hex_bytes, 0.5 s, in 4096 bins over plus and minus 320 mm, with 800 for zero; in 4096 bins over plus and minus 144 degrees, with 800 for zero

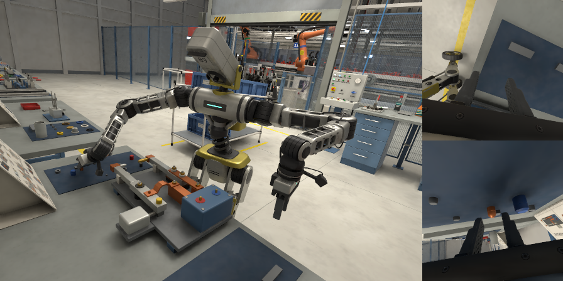R -559 553 1007, -65 64 41, -53 0 -85, 32. L 256 421 594, 0 100 0, -58 0 -82, 45. Base. Camera 588, 3 34 94, 99 -10 0

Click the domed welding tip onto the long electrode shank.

8007FB8A7800800800B69800800800800800800962800800800
